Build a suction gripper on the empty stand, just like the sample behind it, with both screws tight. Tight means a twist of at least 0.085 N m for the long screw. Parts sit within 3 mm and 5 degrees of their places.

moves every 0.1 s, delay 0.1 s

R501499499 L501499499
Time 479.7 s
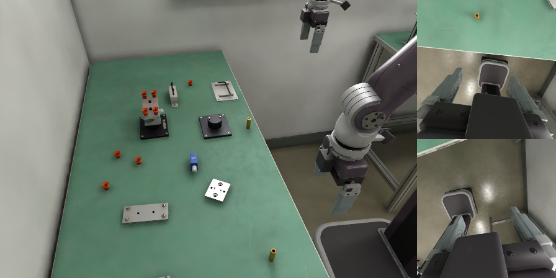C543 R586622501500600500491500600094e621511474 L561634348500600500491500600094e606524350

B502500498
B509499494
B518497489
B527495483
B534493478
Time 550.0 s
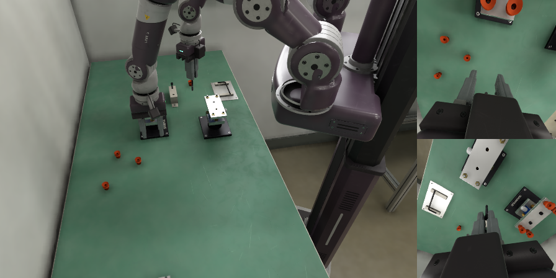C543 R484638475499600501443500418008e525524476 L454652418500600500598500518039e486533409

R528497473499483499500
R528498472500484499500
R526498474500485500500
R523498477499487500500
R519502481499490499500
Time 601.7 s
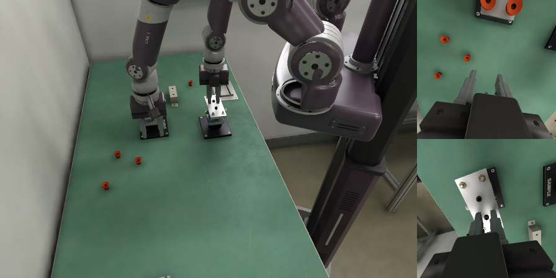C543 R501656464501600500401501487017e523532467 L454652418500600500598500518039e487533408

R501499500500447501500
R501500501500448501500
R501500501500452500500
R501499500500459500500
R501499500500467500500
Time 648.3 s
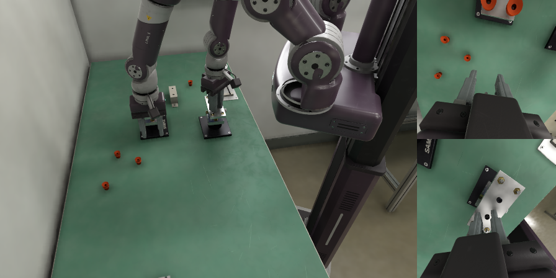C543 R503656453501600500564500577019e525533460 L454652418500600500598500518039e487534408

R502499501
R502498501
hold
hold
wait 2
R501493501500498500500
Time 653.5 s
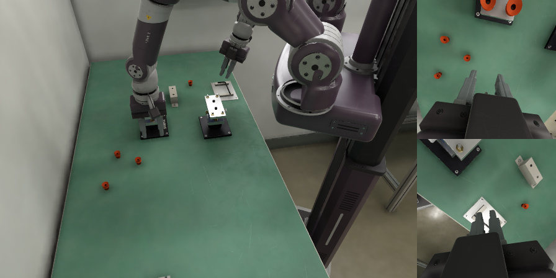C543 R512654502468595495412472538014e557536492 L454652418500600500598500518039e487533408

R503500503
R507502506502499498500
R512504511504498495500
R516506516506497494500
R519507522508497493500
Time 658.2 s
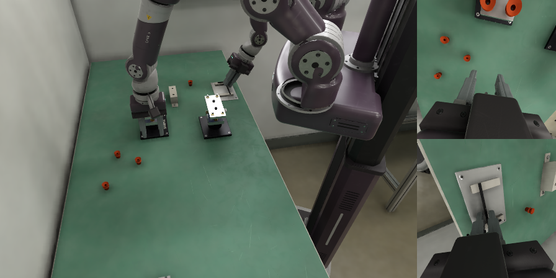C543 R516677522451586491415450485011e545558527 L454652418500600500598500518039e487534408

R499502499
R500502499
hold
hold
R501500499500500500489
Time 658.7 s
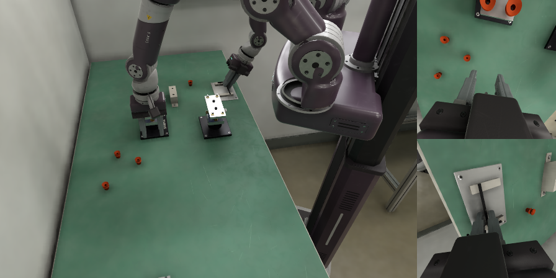C543 R516678522450586491415450485011e545559527 L454652418500600500598500518039e487534408

hold
hold
hold
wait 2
R501492499
R501483498
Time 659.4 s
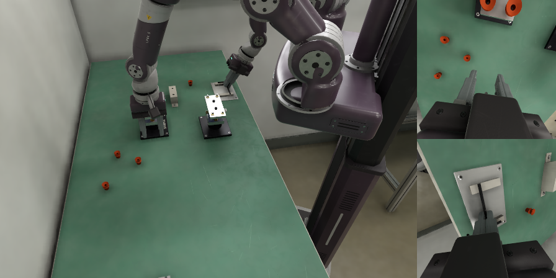C543 R516678522450586491415450485004e545559527 L454652418500600500598500518039e487534408

R499474496498501500500
R499471492495503500500
R497472487491506501500
R495476483487509502500
R493480482485510501500
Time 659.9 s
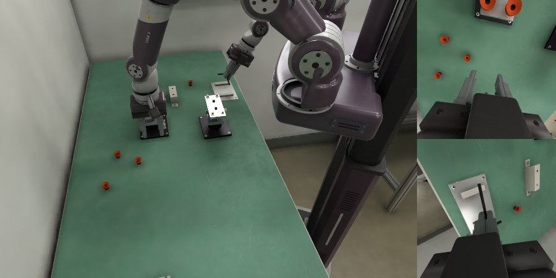C543 R515664518449585487414448496004e546547525 L454652418500600500598500518039e487534408

R493483481485509501500
R493485481485509500500
R493484481484509499500
R494485481484508498500
R495486482484508498500
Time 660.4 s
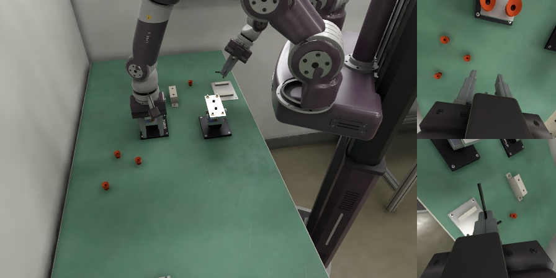C543 R511656508446580474416452524004e543541524 L454652418500600500598500518039e487534408

R495487483485508497500
R494488483485507496500
R494489483485506495500
R495489483485506494500
R495489484485506493500
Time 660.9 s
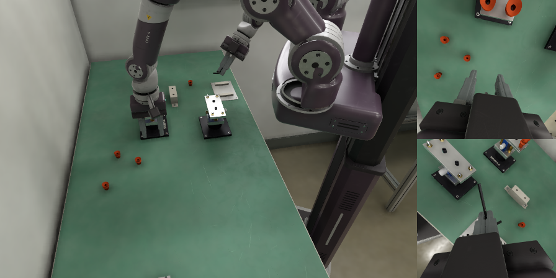C543 R507650499448575459418468547004e539538523 L454652418500600500598500518039e487534408

R495490483485506493500
R494490484486506492500
R495491483486505492500
R495492484486505491500
R496492484487505490500
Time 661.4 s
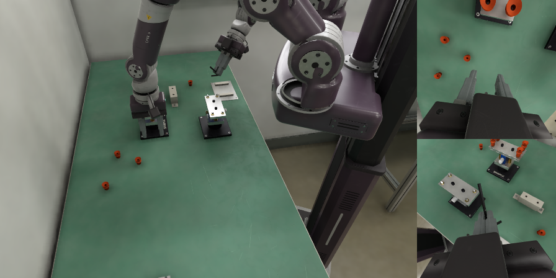C543 R504645491453570445421495561004e535536521 L454652418500600500598500518039e487534408

R496493485488504490500
R496494485488504489500
R496494485488504488500
R496494485489504488500
R496495485489504488500
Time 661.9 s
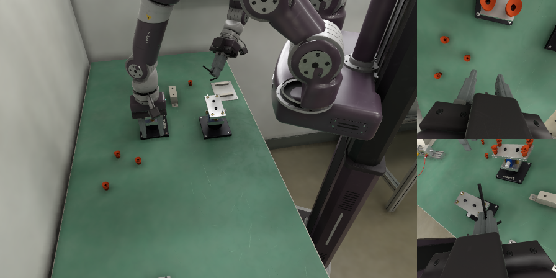C543 R501642483462565434428525565004e530536518 L454652418500600500598500518039e487534408

R496496485490504487500
R496496486491503487500
R497497487491503486500
R497497487491503486500
R498497487492503486500
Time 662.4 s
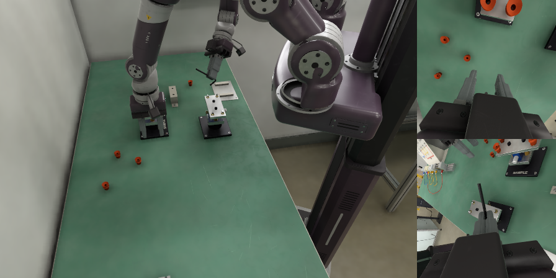C543 R499640476473560425442553562004e525537514 L454652418500600500598500518039e487533408

R498497488493502486500
R497498489493502486500
R497499489494502485500
R497499490495502485500
R499500491495502485500
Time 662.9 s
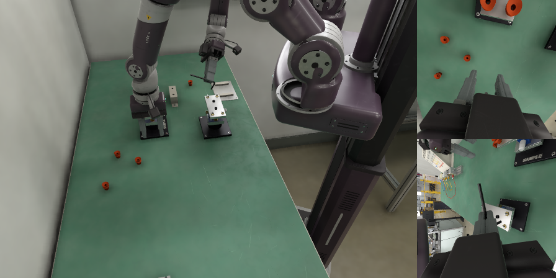C543 R496640469486556418462573556004e520540511 L454652418500600500598500518039e487533408

R499500491496502485500
R499501491497501486500
R498501491497501486500
R499502493497501488500
R500503494498501490500
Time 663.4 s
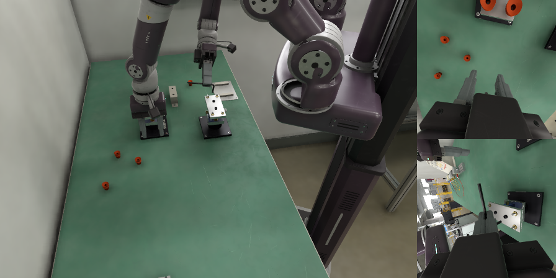C543 R495640465499552415485584552004e516544507 L454652418500600500598500518039e487533408

R500506495499501492500
R501508496499501494500
R502508497499500496500
R502507498500500497500
R502504499
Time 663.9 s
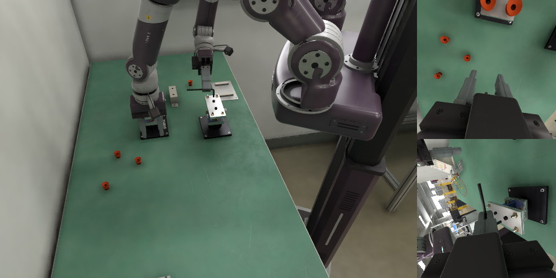C543 R495644463505550413496587549004e513550506 L454652418500600500598500518039e487533408

hold
hold
hold
R500500500
hold
R501501499
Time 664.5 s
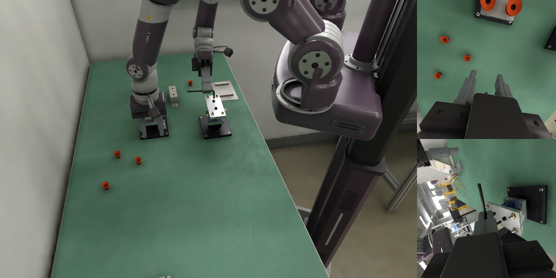C543 R495645463505550413497587550004e513551506 L454652418500600500598500518039e487533408

R501502499
R501502499
R501502500
R501501500
R501500499
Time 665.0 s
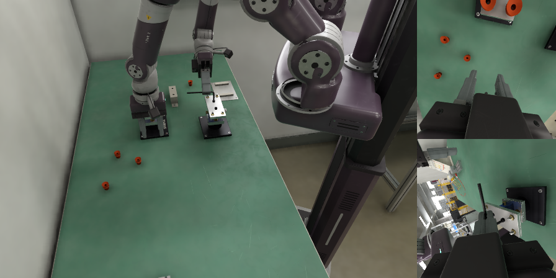C543 R495647463505550414497587550004e513552506 L454652418500600500598500518039e487533408

R501500499
hold
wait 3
R501500500
R501501499
hold
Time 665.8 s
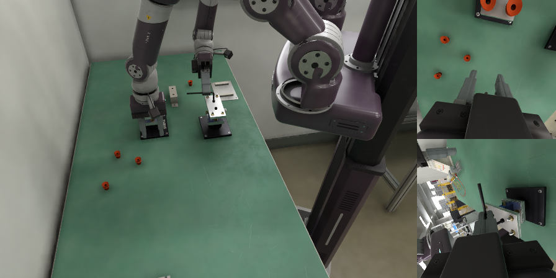C543 R495647462505550414497587550004e513552505 L454652418500600500598500518039e487533408

R501501500
R501501500
hold
R501500500
R501501500
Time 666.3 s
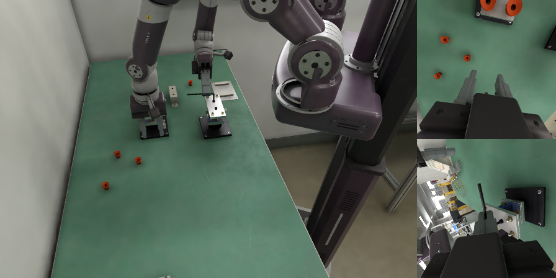C543 R495648462505550414497587550004e512553505 L454652418500600500598500518039e487533408

hold
hold
R501500500500503500500
R500500501500506500500
R501500502501507500500
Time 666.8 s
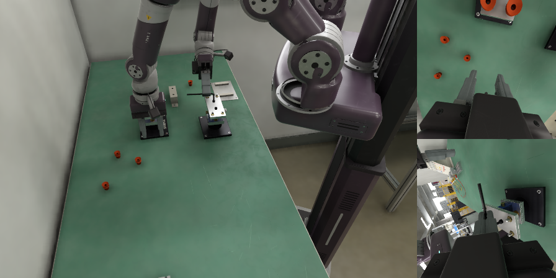C543 R495648462502550413499587550004e512554506 L454652418500600500598500518039e487533408

R501500502501507500500
R501500502500507500500
R501500502500507500500
R501500502501507500500
R501500502501507500500
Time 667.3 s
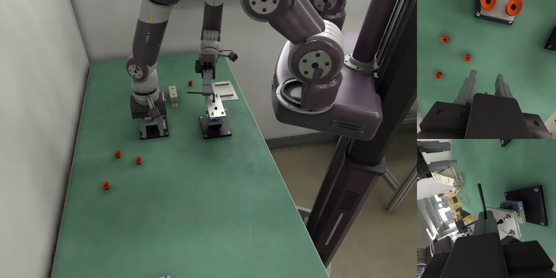C543 R495648463491550414505587549004e514552508 L454652418500600500598500518039e487534408

hold
hold
hold
R501500501500504500500
R501500501500507500500
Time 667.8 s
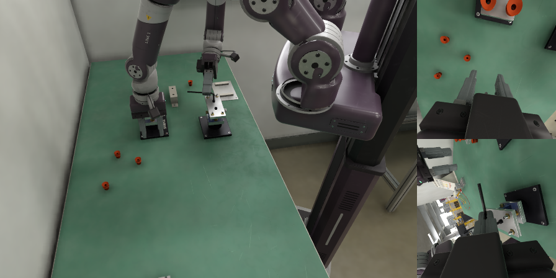C543 R495648464487550414508587549004e515552509 L454652418500600500598500518039e487534408

R501500502501507500500
R501500502501507499500
R501500501500507499500
R501500501500507500500
R501501501500505500500
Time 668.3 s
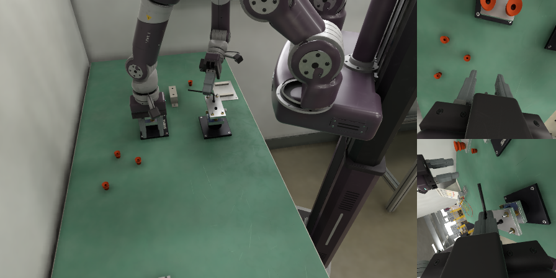C543 R495648464476550416513587548004e516551510 L454652418500600500598500518039e487534408

R501501501500504499500
R501501500501503499500
hold
hold
R501501500500503500500
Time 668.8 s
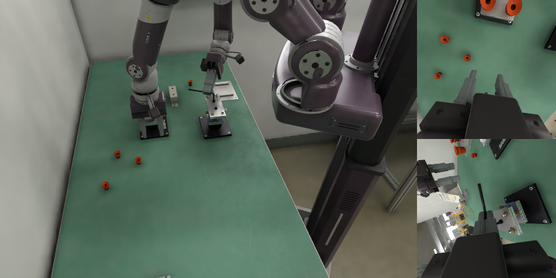C543 R495648465473550418515587547004e516551510 L454652418500600500598500518039e487534408

R501501501500505500500
R501501501501506500500
R501501501501505499500
hold
R501501500500502499500
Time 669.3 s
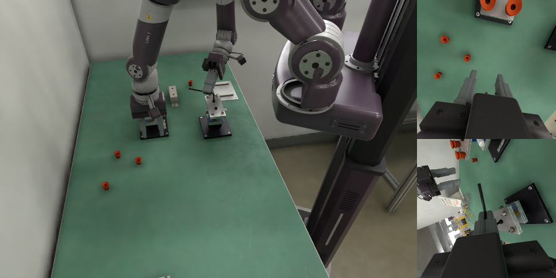C543 R495648465467550419518587546004e517551511 L454652418500600500598500518039e487534408

hold
hold
R501501499501499500500
R501501499501496500500
R501500499501495500500
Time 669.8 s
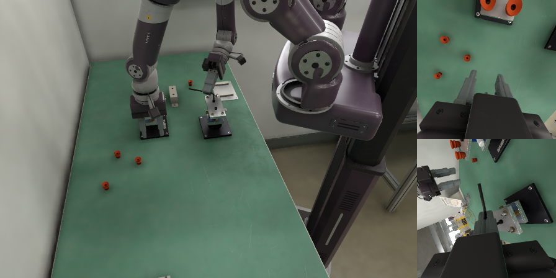C543 R495648465468549419518587546004e517551511 L454652418500600500598500518039e487534408

R501500499501495500500
R501500499
R501500499500498500500
hold
hold
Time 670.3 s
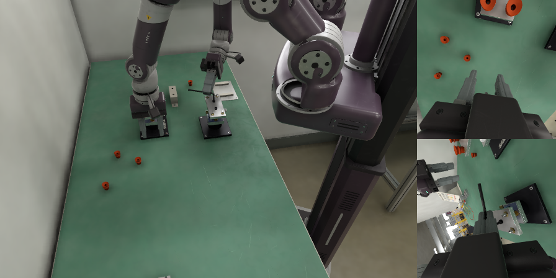C543 R495648465474550417515587547004e516551510 L454652418500600500598500518039e487533408

hold
R502499499
R501498499
R501497499
R501496500
R502495500
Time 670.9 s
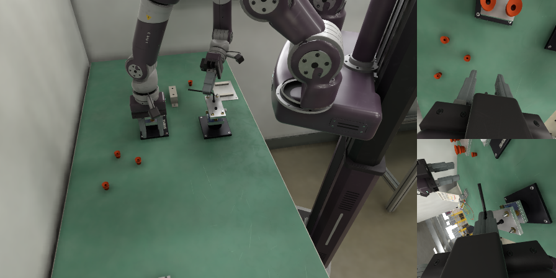C543 R495648465474550417515587548004e516550510 L454652418500600500598500518039e487533408

R502495500
R501496500
R501496500
R501496500
hold
